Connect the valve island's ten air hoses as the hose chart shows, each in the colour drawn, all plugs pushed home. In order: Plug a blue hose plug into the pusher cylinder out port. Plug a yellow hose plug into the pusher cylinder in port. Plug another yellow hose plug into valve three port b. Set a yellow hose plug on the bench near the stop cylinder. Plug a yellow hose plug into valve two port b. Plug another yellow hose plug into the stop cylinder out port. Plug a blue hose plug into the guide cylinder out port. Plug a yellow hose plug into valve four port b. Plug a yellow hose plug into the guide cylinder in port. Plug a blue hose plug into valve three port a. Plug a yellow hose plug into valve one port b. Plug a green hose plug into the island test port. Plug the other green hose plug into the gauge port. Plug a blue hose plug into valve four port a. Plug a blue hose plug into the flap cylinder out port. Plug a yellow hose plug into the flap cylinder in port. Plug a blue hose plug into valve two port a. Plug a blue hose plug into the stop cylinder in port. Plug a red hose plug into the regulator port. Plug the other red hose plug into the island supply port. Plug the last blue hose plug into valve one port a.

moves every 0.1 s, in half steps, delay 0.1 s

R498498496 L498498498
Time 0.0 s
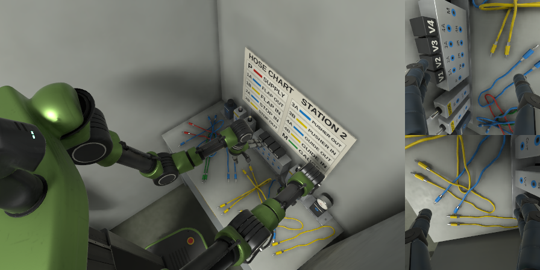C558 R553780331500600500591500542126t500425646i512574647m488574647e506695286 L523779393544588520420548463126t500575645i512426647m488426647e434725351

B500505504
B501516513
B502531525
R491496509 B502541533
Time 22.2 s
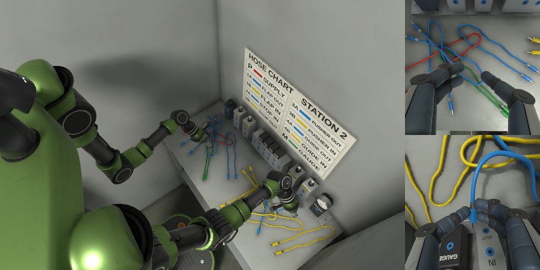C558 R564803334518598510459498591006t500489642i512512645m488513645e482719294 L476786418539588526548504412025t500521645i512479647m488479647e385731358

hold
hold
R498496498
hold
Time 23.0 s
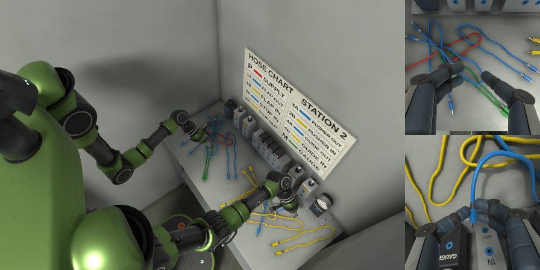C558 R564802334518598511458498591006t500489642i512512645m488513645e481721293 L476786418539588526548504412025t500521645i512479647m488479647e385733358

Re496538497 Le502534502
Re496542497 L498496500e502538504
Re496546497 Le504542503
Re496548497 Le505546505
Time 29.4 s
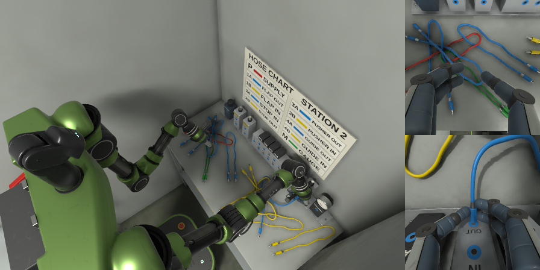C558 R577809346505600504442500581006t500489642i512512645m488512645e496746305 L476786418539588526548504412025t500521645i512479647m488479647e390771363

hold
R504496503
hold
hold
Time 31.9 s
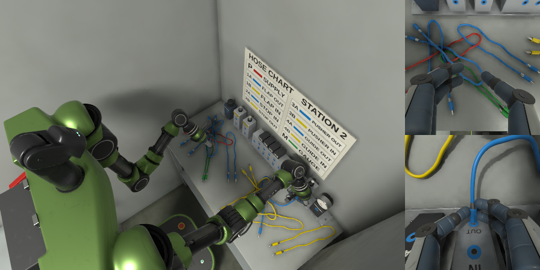C558 R577808345505600504442500581006t500489642i512512645m488512645e495747304 L476786418539588526548504412025t500521645i512479647m488479647e390771363

hold
R494498497
hold
hold
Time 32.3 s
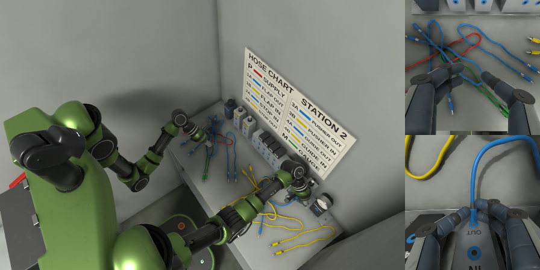C558 R576808345505600504442500581006t500489642i512512645m488512645e494748304 L476786418539588526548504412025t500521645i512479647m488479647e390771363

hold
R496500497503500496500
R496502499505500491500
R498502498505500493500
R500500500
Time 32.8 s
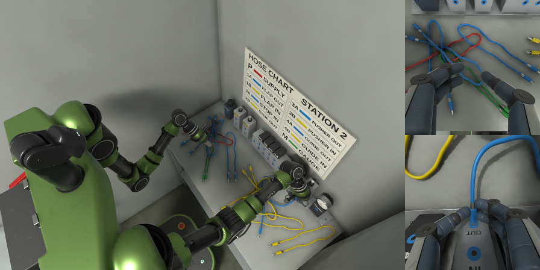C558 R576809345508600506442500581006t500489642i512512645m488512645e493749303 L476786418539588526548504412025t500521645i512479647m488479647e390771363

R504500501
R506500503
hold
R504498503
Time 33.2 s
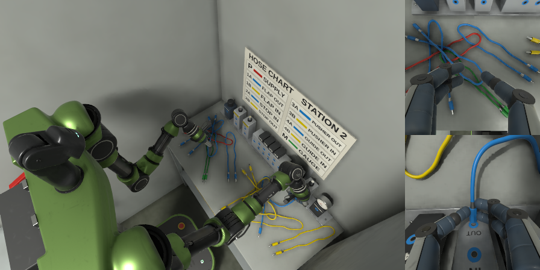C558 R576809345509599507442500581006t500489642i512512645m488512645e493749303 L476786418539588526548504412025t500521645i512479647m488479647e390771363

hold
hold
R500496500497500504500t500508497i500492497m500493498
R498494496493500509500t500506498i500494498m500495498
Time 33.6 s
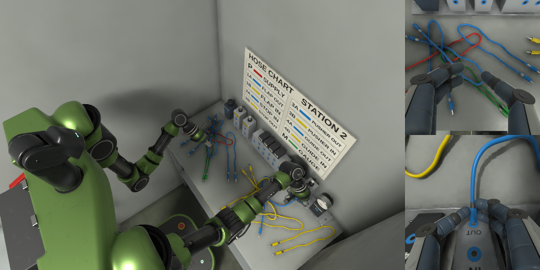C558 R577809345508599506442500581006t500489642i512512645m488512645e493749303 L476786418539588526548504412025t500521645i512479647m488479647e390771363

R496494497493500509500t500504499i500495499m500496499
Rt500503499i500496499
R498498498498500502500m500497500
R500498498t500503500
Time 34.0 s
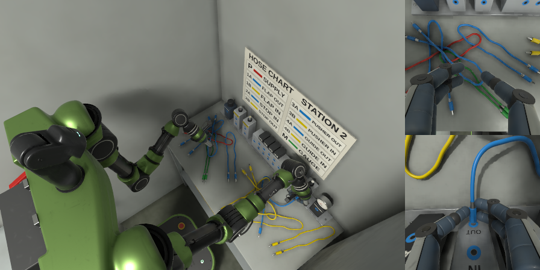C558 R576808345504600503442500581007t500488643i512512646m488513645e495747305 L476786418539588526548504412025t500521645i512479647m488479647e390771363

R502498500
R504498501
R504498503
R504498503m500496499
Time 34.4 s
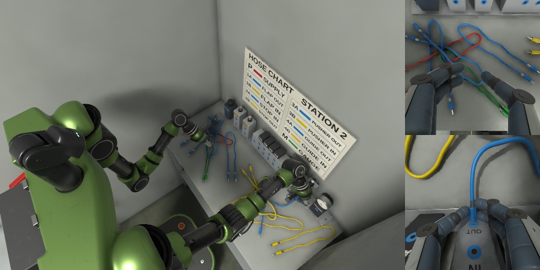C558 R577808345504600503442500581007t500488644i512511645m488513646e496746305 L476786418539588526548504412025t500521645i512479647m488479647e390771363

hold
hold
hold
hold
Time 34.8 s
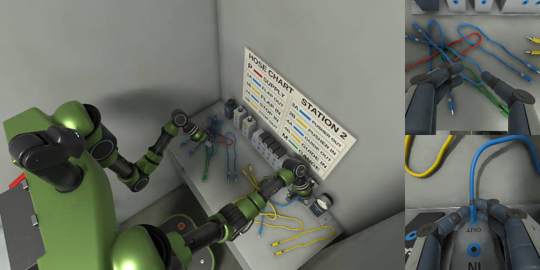C558 R577808346504600503442500581007t500488644i512511645m488512646e497745306 L476786418539588526548504412025t500521645i512479647m488479647e390771363

hold
hold
R500498500
hold
R502498500
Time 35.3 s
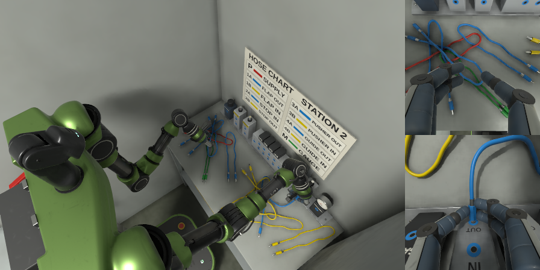C558 R577808346504600503442500581007t500488644i512511645m488512646e497745306 L476786418539588526548504412025t500521645i512479647m488479647e390771363

R502496500
hold
hold
hold
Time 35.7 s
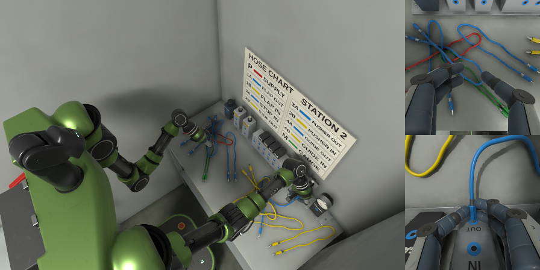C558 R577808346504600503442500581007t500488644i512511645m488512646e497745306 L476786418539588526548504412025t500521645i512479647m488479647e390771363

R500498500t500510496i500492498m500492497
R498500498t500511495i500491497m500491496
Rt500503499i500497499m500497499
Rt500498500i500501499m500501500
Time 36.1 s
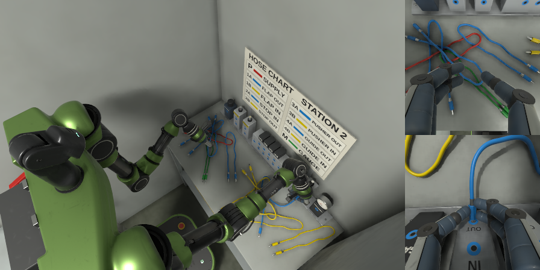C558 R577808346504600503442500581005t500489644i512510646m488512646e497745306 L476786418539588526548504412025t500521645i512479647m488479647e390771363

Rt500497501i500503500m500503501
Rt500496500i500504500m500504500
Rt500496500i500504500m500505500
hold
Rt500497500i500503500m500503500
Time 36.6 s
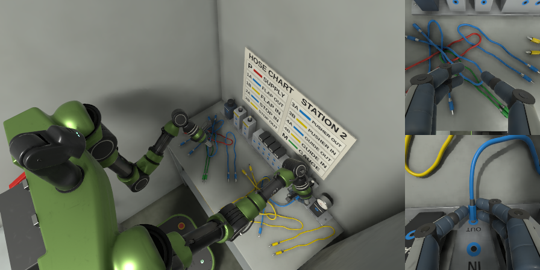C558 R577808346504600503442500581013t500485644i512514645m488515646e497745306 L476786418539588526548504412025t500521645i512479647m488479647e390771363

Rt500497501i500503501
R493498495502500498500i500503501
R489500493t500498501m500501500
R487502492503500496500
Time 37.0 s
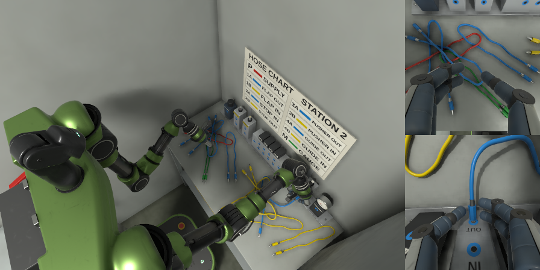C558 R577808346504600503442500581020t500481645i512518646m488518646e496746305 L476786418539588526548504412025t500521645i512479647m488479647e390771363

R487502492503500496500
R491502493503500496500
hold
hold
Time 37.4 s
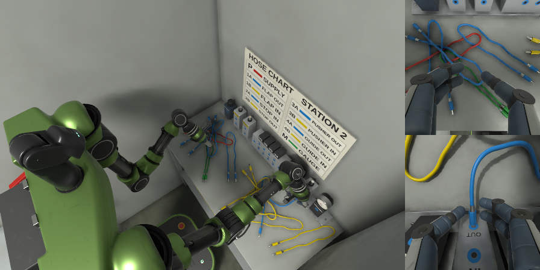C558 R575809345507600505442500581021t500480645i512518646m488519646e493749303 L476786418539588526548504412025t500521645i512479647m488479647e390771363

hold
R502498500
R504498501t500503500i500497500m500497500
Rt500504500i500496500m500496500
Rt500504500i500496500
